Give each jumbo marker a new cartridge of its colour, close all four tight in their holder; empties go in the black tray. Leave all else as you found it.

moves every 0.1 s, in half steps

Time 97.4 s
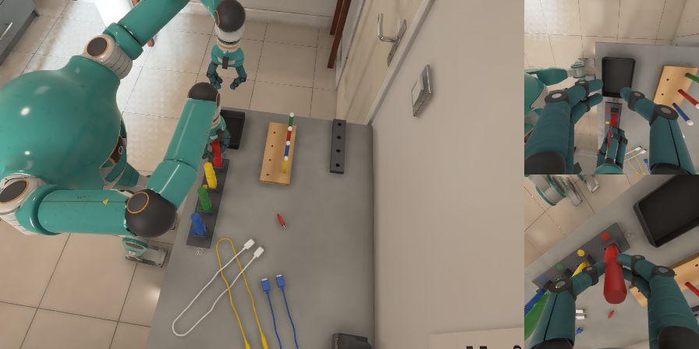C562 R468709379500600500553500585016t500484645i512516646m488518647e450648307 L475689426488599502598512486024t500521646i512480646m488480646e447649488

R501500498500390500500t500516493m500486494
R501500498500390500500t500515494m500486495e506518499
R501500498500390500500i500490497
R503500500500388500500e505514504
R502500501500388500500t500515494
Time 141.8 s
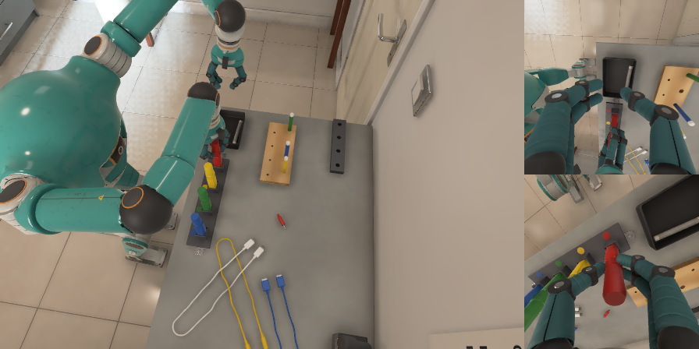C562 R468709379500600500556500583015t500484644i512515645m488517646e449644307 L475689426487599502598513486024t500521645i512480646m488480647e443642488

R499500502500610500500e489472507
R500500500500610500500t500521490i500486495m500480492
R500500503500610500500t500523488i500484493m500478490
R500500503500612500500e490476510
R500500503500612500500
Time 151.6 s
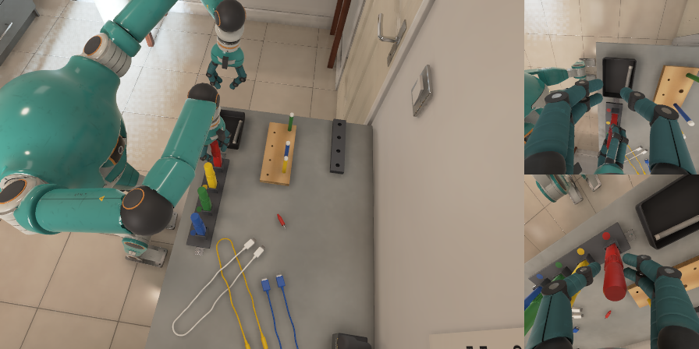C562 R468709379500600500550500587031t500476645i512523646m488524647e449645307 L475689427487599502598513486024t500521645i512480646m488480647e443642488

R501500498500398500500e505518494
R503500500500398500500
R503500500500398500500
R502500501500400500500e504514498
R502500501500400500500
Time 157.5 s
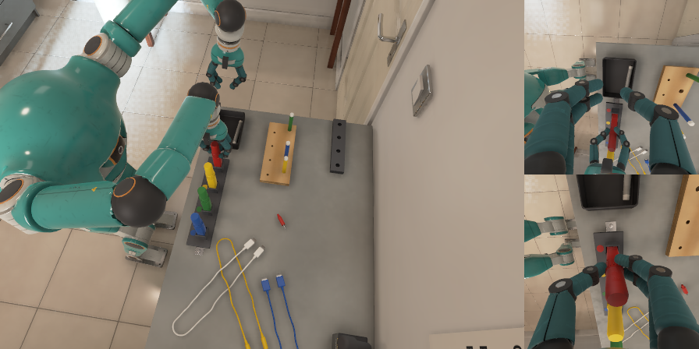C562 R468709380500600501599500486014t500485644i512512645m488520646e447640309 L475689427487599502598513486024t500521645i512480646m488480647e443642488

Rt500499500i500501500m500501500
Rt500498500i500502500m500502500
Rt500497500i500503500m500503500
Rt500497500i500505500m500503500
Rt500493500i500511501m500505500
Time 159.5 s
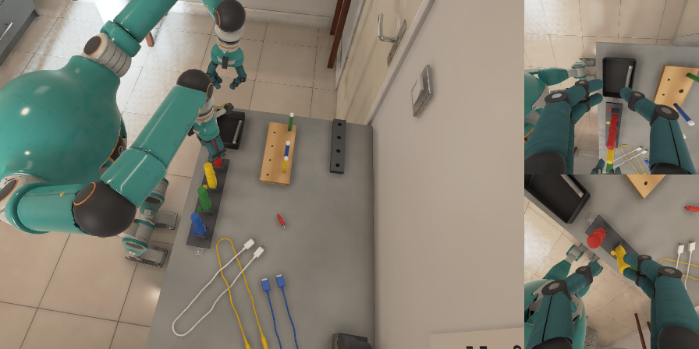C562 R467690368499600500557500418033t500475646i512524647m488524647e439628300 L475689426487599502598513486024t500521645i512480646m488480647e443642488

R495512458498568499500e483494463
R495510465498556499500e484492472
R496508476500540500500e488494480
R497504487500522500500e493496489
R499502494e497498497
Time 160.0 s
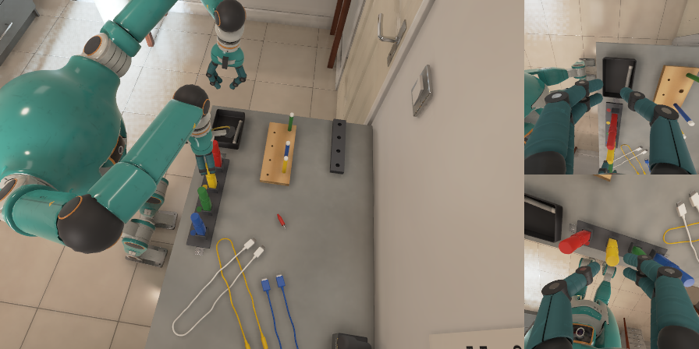C562 R466692361500600500521500402033t500475646i512524647m488524647e435626293 L475689426487599502598513486024t500521645i512480646m488480647e443642488

hold
hold
R500518503
R502540504
R503560503
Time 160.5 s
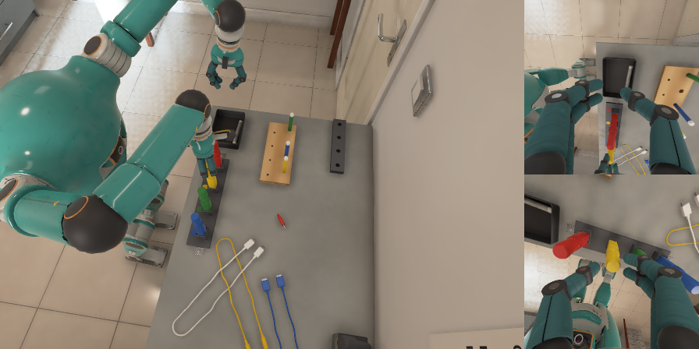C562 R466698362500600500522500402033t500475646i512524647m488524647e436628294 L475689426487599502598513486024t500521645i512480646m488480647e443642488

R502568501
R499560502
R499544502
R500524500
hold
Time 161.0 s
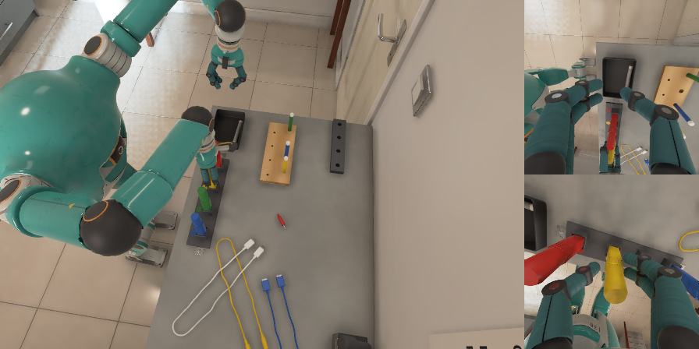C562 R466710362500600499522499402033t500475646i512524647m488524647e440634294 L475689426487599502598513486024t500521645i512480646m488480647e443642488

hold
hold
R498498499502498501500t500506500i500491500m500494500
Ri500490500e497496500
R500500500500494500500t500506500i500495500m500494500
R499500502500486500500t500506500i500496500m500494500
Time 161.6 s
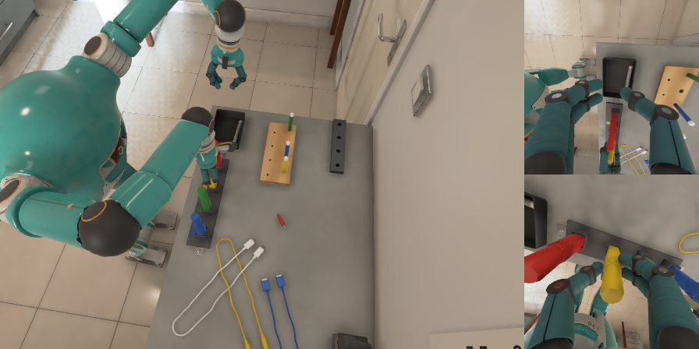C562 R466710362500600500526500403021t500480646i512517647m488519647e440633294 L475689426487599502598513486024t500521645i512480646m488480647e443642488

R499498502500456500500t500506498i500496499m500496499
R497498500500422500500t500514494i500488496m500490496
R497500500500402500500t500519490i500483493m500484493e508518493
R498500499500394500500t500516492i500485493m500486494
R498498499500390500500t500517493i500483493
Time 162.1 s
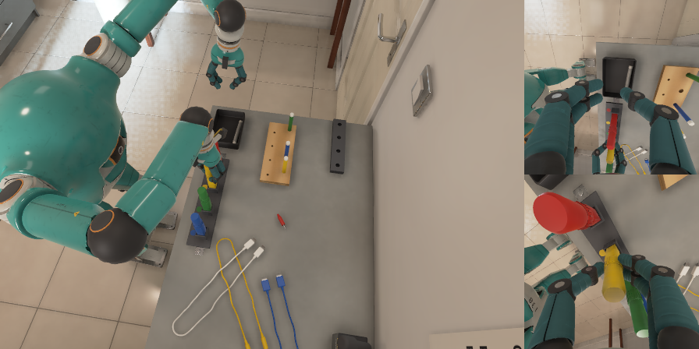C562 R465710361500600499587500451016t500483645i512516647m488517646e442638292 L475689426487599502598513486024t500521645i512480646m488480647e443642488

R498498499502390501500t500520490i500480491m500484493e506520492
R498498499502388501500t500525487i500477490m500480491
R498498499500388500500
R500498497500390500500t500526486i500477489m500480491e506520492
R500500497500390500500
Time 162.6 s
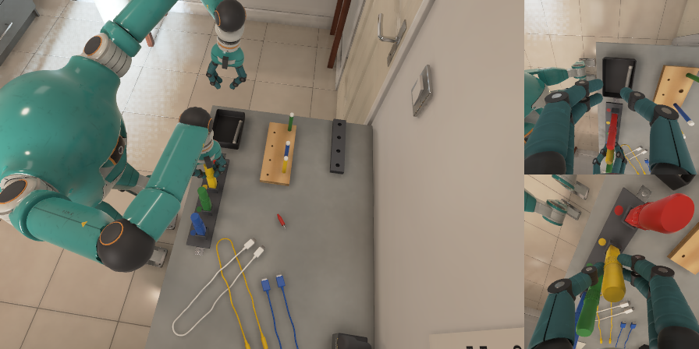C562 R465709361500600500586500551015t500484644i512516646m488516646e444644290 L475689426487599502598513486024t500521645i512480646m488480647e443642488

R501500498500390500500e505518494
R501500498500390500500
R501500498500388500500t500527486i500476489m500478491
R501500498500388500500e504514498
R503500500500390500500
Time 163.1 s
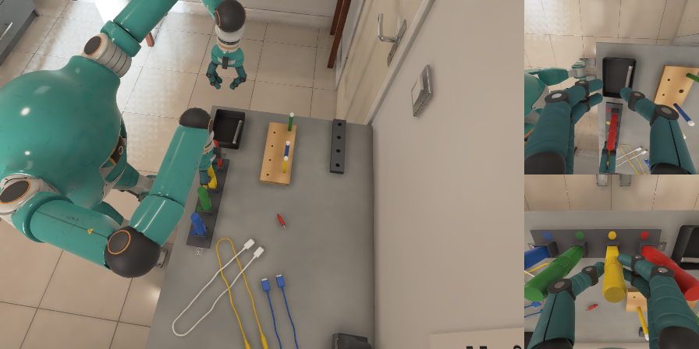C562 R466709360500600500499500600015t500484644i512516646m488516646e445649289 L475689426487599502598513486024t500521645i512480646m488480647e443642488

R503500500500390500500
R502500501500390500500
R502500501500390500500e504514501
R502500501500390500500t500525487m500479491
R502500501500390500500
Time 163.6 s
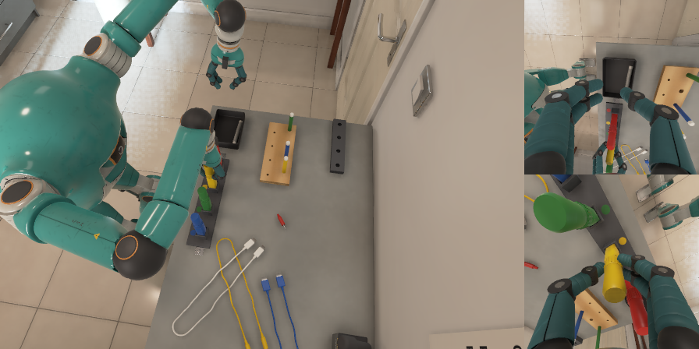C562 R466709361500600500419500559015t500484644i512516646m488516646e447654288 L475689426487599502598513486024t500521645i512480646m488480647e443642488

R502500501500388500500e505512504
R502500501500388500500
R499500502500390500500
R499500502500390500500
R500500503500390500500e503510503
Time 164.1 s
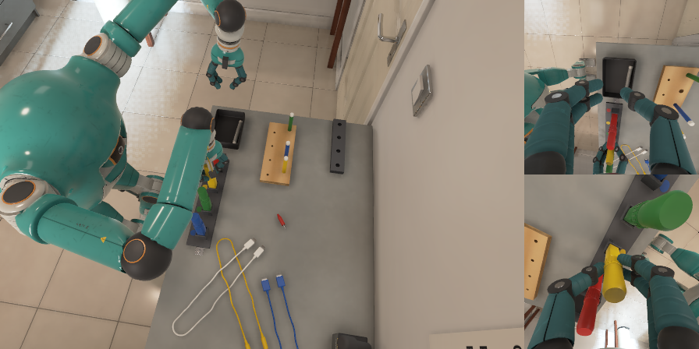C562 R466709361499600500413499450015t500484644i512516646m488516646e448659289 L475689426487599502598513486024t500521645i512480646m488480647e443642488

R500500503500396500500
R499500502500434500500
R499500502
hold
hold
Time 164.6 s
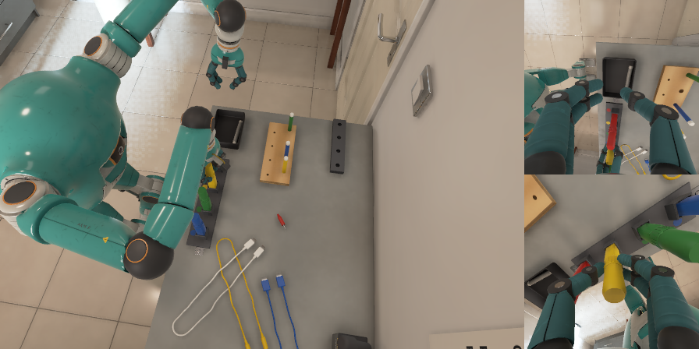C562 R466709361499600500439499421015t500484644i512516646m488516646e449660290 L475689426487599502598513486024t500521645i512480646m488480647e443643488

R500500500501502498500t500519491i500482492m500484493
R500500500501510498500t500507498i500494498m500494498
R501500498500546500500t500499500i500501500m500501500
R501500498500582500500t500498500i500502500m500502500e495484496
R500500497500602500500t500497500i500503500m500503500
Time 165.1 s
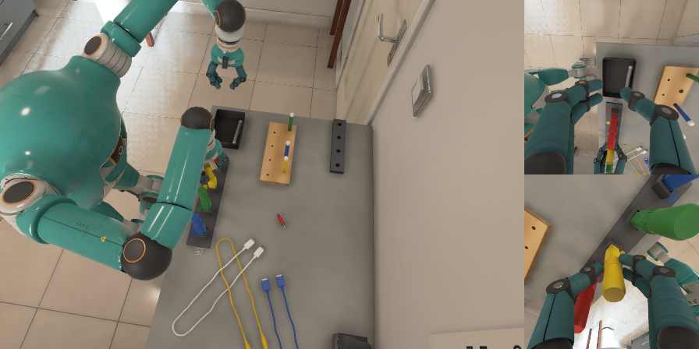C562 R466709361500600500412500453021t500481645i512518647m488519647e448659289 L475689426487599502598513486024t500521645i512480646m488480647e443642488

R500500497500608500500t500497500i500504500m500503500
R500500497500610500500t500495500i500505500m500504500
R501498498500610500500t500497500e496484499
R500500497500610500500t500498500
R498500499500610500500t500499500e494480498
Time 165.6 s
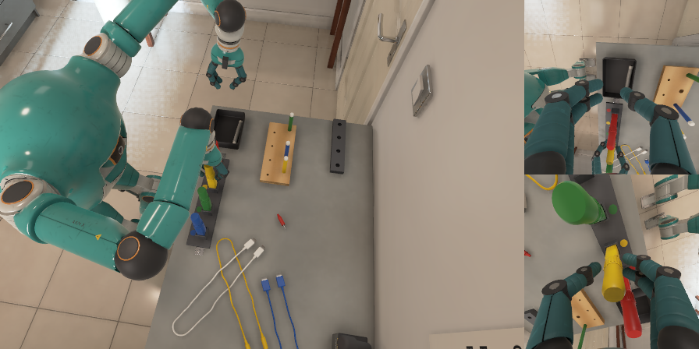C562 R466709360500600500415500553030t500476645i512523647m488523647e447655288 L475689427487599502598513486024t500521645i512480646m488480647e443642488

R498500499500610500500
R498500499500610500500e494480501
R496502499500610500500
R497498500500610500500
R497500500502610501500e493480499
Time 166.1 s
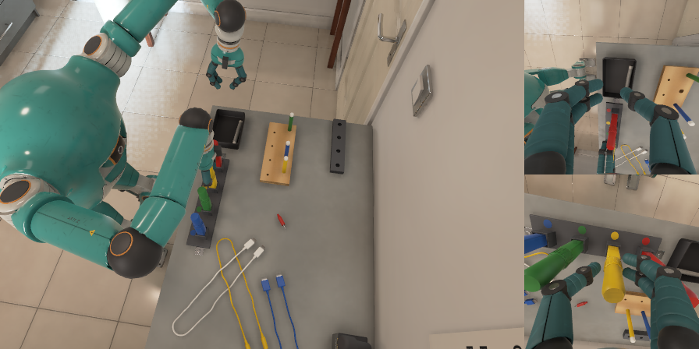C562 R466709360500600500502500600030t500476645i512523647m488523647e446651289 L475689426487599502598513486024t500521645i512480646m488480647e443642488

R497500500500612500500
R497500500500612500500
R499500502500610500500e493478505
R499498502500610500500
R500498503500610500500
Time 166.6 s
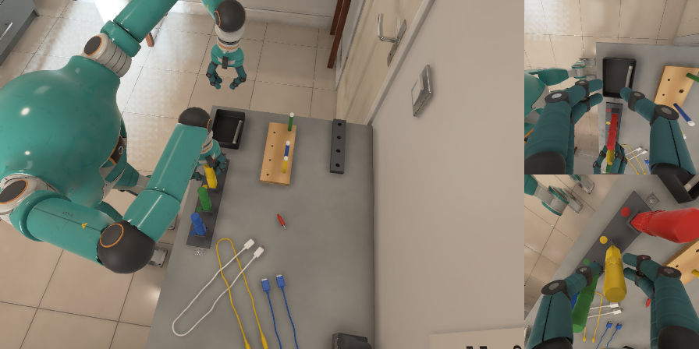C562 R465709361500600500588500548030t500476645i512523647m488523647e444645289 L475689426487599502598513486024t500521645i512480646m488480647e443642488

R500500503500610500500e494478508
R502500504500610500500
R500500503500610500500
R502500501500610500500e491476508
R502500501500610500500
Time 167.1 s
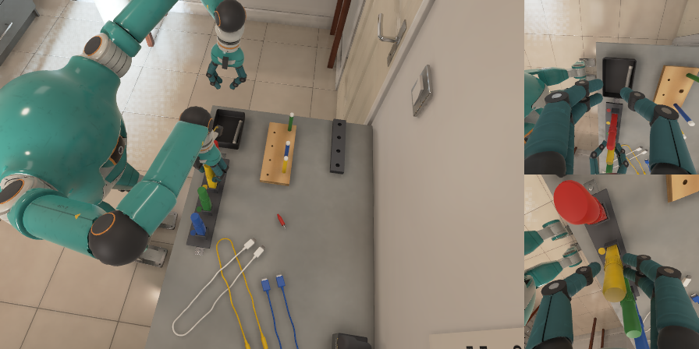C562 R465709361500600500591500458030t500476645i512523647m488523647e442639291 L475689426487599502598513486024t500521645i512480646m488480647e443642488

R502498501500610500500
R502500501500610500500e490474510
R502500501500604500500
R500500500500564500500
R500500500500522500500
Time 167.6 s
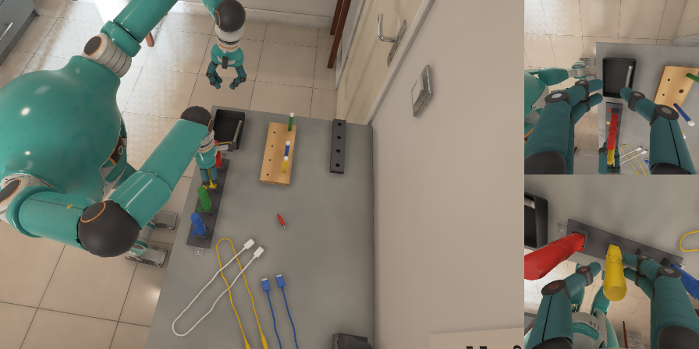C562 R466709362499600500522500402030t500476645i512523647m488523647e440633294 L475689427487599502598513486024t500521645i512480646m488480647e443642488

hold
hold
Rt500503500i500496500m500496500
R500500500500496500500t500504500i500495500m500495500
R500500500500492500500i500495500m500495500
R500500500500486500500t500504500i500495500m500495500
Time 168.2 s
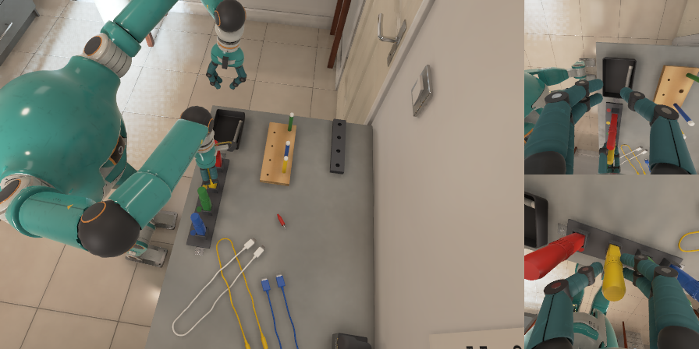C562 R466709362500600500524500403023t500479645i512519647m488519647e440633294 L475689426487599502598513486024t500521645i512480646m488480647e443642488

R498500499500456500500t500504500i500496500
R498500499500424500500t500499500i500499500m500499500e505512494
R498500499500402500500t500511496i500490497m500491497
R500500500500394500500t500522489i500482492m500483492
R498500499500390500500t500527486i500478490m500479490
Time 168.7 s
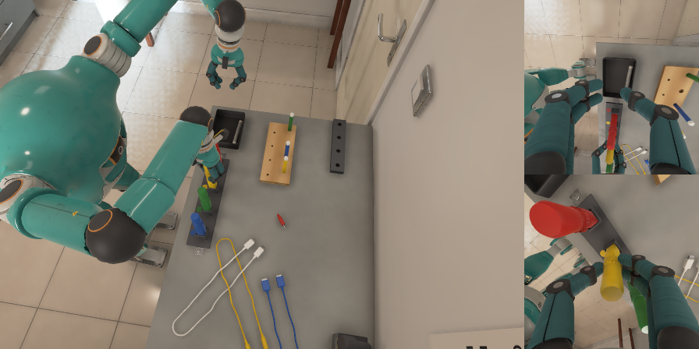C562 R465709361500600500582500443017t500482644i512516646m488516646e442638292 L475689426487599502598513486024t500521645i512480646m488480647e443642488

R498500499500390500500t500524488i500480491m500481492e506520492
R498500499500390500500t500525488m500480492
R498500499500390500500t500525487i500479491m500479491
R500500497502390501500e505518491
R500500497500390500500
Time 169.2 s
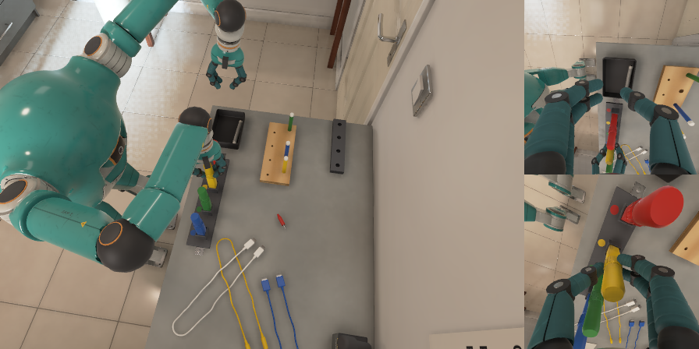C562 R465709361500600500591500542015t500483644i512516646m488516646e443644290 L475689426487599502598513486024t500521645i512480646m488480647e443642488

R501500498500390500500
R500500500499390502500e507520498
R501500498500388500500
R501500498500388500500
R501500498500390500500e504514498
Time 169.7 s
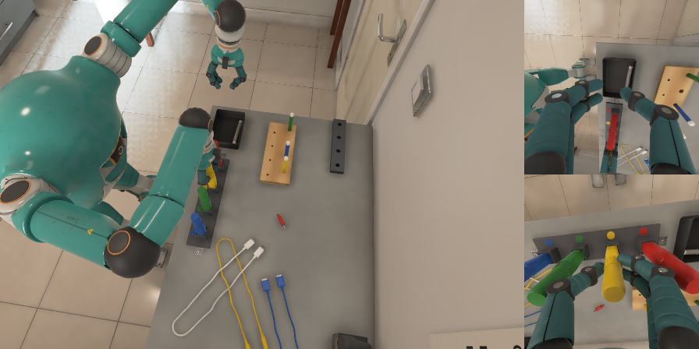C562 R466709360500600500509500600015t500483644i512516646m488516646e445650288 L475689427487599502598513486024t500521645i512480646m488480647e443642488

R503500500500390500500
R503500500500390500500
R502500501500390500500e506516502
R502500501500388500500
R502500501500388500500
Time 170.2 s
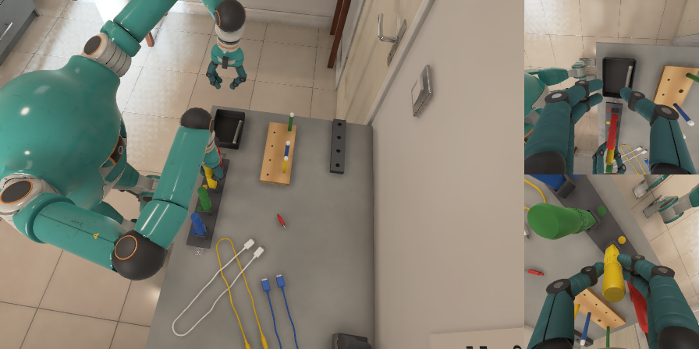C562 R466709360500600500419500558015t500483644i512516646m488516646e447654288 L475689426487599502598513486024t500521645i512480646m488480647e443642488

R502500501500390500500e505514504
R500500503500390500500
R500500503498390499500t500524488
R500500503500390500500e505512504
R500500503500390500500
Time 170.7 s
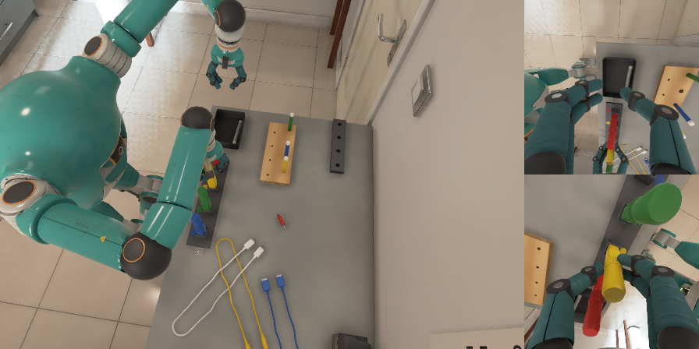C562 R466709361499600500409499459015t500483644i512516646m488516646e448659289 L475689426487599502598513486024t500521645i512480646m488480647e443642488

R499500502501398498500
R499500502500434500500
hold
hold
hold
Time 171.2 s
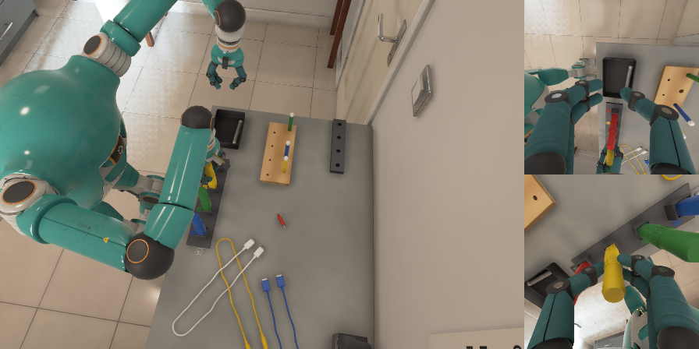C562 R466709361499600500439499421015t500483644i512516646m488516646e449661290 L475689426487599502598513486024t500521645i512480646m488480647e443642488

R500500500501502498500t500513495i500489496m500489496
R501500498501510498500t500501500i500499500m500499500
R501500498500546500500t500499500i500501500m500501500e497488497 Le500502500
R501500498500582500500t500498500i500502500m500503500
R501502498500602500500t500497500i500503500m500503500
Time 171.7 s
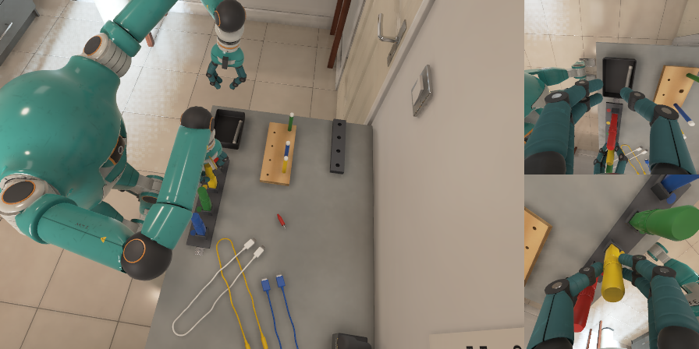C562 R466709361500600500412500453021t500480645i512518646m488519646e448659289 L475689426487599502598513486024t500521645i512480646m488480647e443642488

R501500498500608500500i500503500m500503500e496482499
R500500497500610500500
R500500497500610500500i500503500m500503500
R498500499500610500500t500498500i500503500e496486499
R498500499500610500500t500498501m500502500
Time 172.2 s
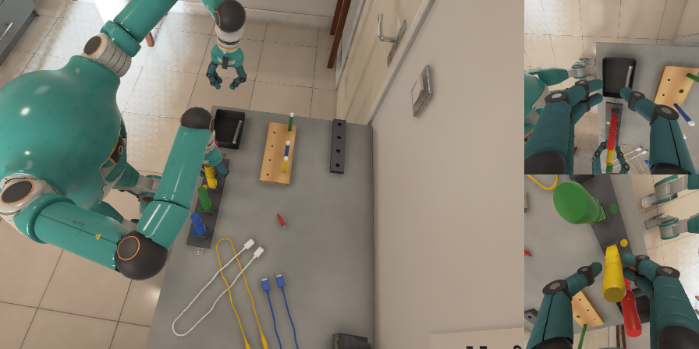C562 R466709361500600500410500543027t500478645i512522646m488522647e447655289 L475689426487599502598513486024t500521645i512480646m488480647e443642488

R498500499500610500500t500498501e494482498
R498498499500610500500i500501500
R497498500500610500500t500499500e494482498
R497500500500610500500
R497500500500610500500e493478499
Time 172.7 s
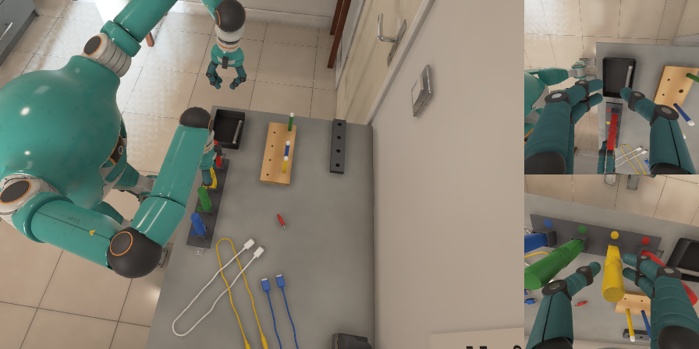C562 R466709360500600500502500600030t500476645i512523647m488523647e446651289 L475689426487599502598513486024t500521645i512480646m488480647e443642488

R499500502500612500500
R499500502500610500500
R499500502500610500500e493480502
R499500502500610500500
R499500502500612500500e492476504
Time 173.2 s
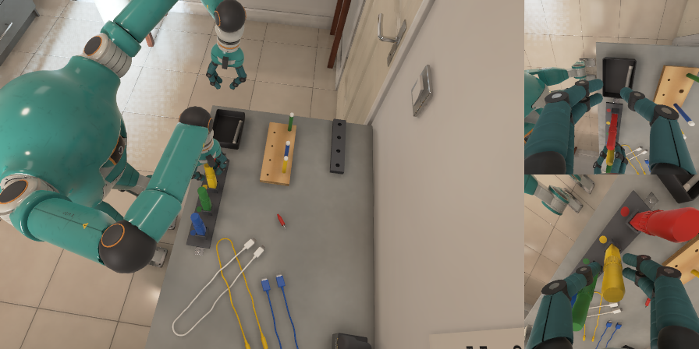C562 R465709361500600500588500548031t500475645i512523647m488523647e444645290 L475689426487599502598513486024t500521645i512480646m488480647e443642488

R499500502500610500500
R500500503501610498500
R500502503500610500500e492478507
R502500501500610500500
R502498501500610500500
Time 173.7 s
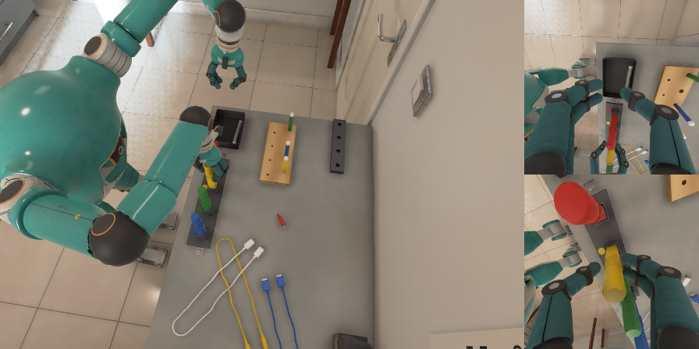C562 R466709361500600500586500448031t500475645i512523647m488523647e442639291 L475689427487599502598513486024t500521645i512480646m488480647e443642488

R500500503500610500500e492478509
R502500501500610500500
R502500501500604500500e490474510
R502500501500564500500
R502500501500522500500
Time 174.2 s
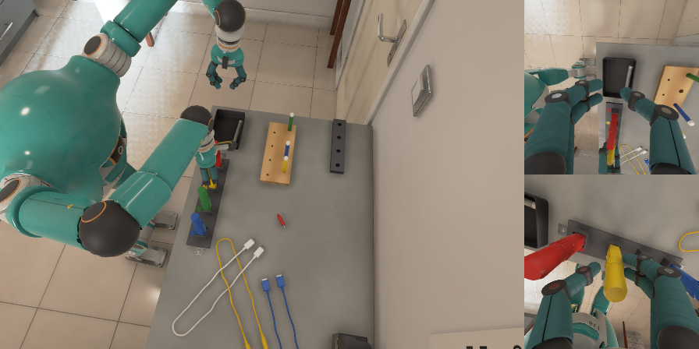C562 R466709362500600500522500402031t500475645i512523647m488523647e440633294 L475689427487599502598513486024t500521645i512480646m488480647e443642488

hold
hold
Rt500504500i500496500m500496500
R500498500500496500500t500505500i500495500m500495500
R500498500500494500500m500495500
R500500497500486500500t500505500i500495500m500495500
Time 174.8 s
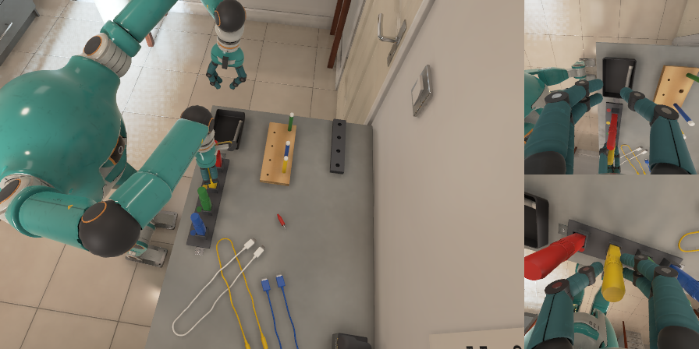C562 R466709362500600500524500403022t500480645i512519647m488519647e440634294 L475689426487599502598513486024t500521645i512480646m488480647e443642488

R498500499500456500500t500504499i500497499m500497499
R498500499500422500500t500515494i500488496m500488496
R498500499500402500500t500526487i500480491m500480491e506518492
R498500499500394500500t500527486i500479491m500478491
R498498499500390500500t500525487
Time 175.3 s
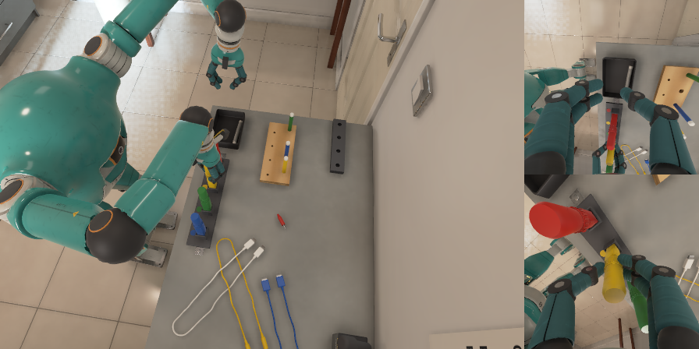C562 R465709361500600500582500443015t500484644i512516646m488517646e442638292 L475689426487599502598513486024t500521645i512480646m488480647e443642488

R498498499500390500500t500524488e508520493
R498498499500390500500t500523488i500481492m500479491
R498500499500390500500t500523489i500482493m500480492e506520492
R500500497502390501500t500522489
R501500498500390500500e505518494
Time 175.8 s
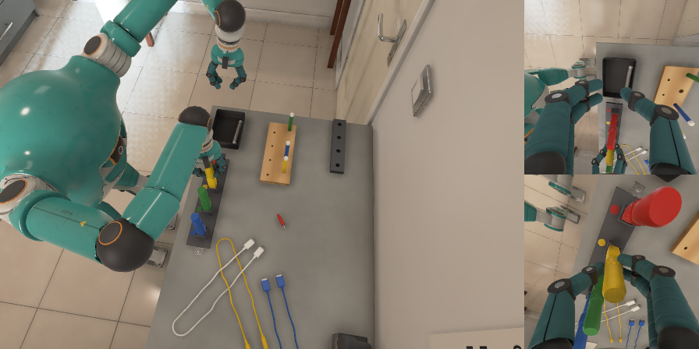C562 R465709361500600500591500541015t500484644i512516646m488517646e444644290 L475689427487599502598513486024t500521645i512480646m488480647e443642488

R501500498500388500500
R500500500500388500500
R501500498500390500500e505518497
R501500498500390500500t500521490i500483493m500481492
R503500500500390500500
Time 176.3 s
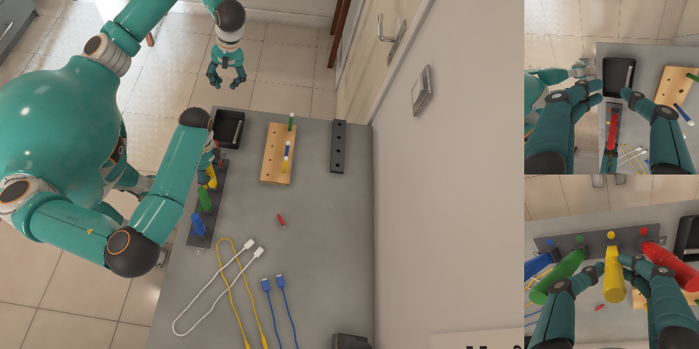C562 R466708360500600500510500600015t500484644i512516646m488517646e445650288 L475689426487599502598513486024t500521645i512480646m488480647e443642488

R503500500500390500500e504514501
R503500500500388500500
R503500500500390500500
R502500501500390500500e506516502
R502500501498390499500
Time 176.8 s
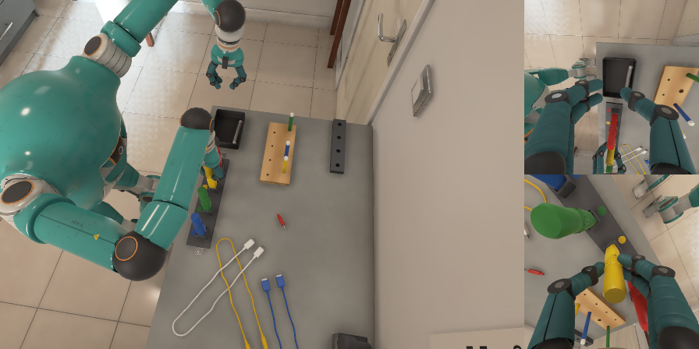C562 R466708360500600500419500558015t500484644i512516646m488517646e447655288 L475689426487599502598513486024t500521645i512480646m488480647e443642488

R500500503498390499500
R500500503500388500500e505514504
R502500501500388500500
R502500501500390500500
R500500503500390500500e505514504
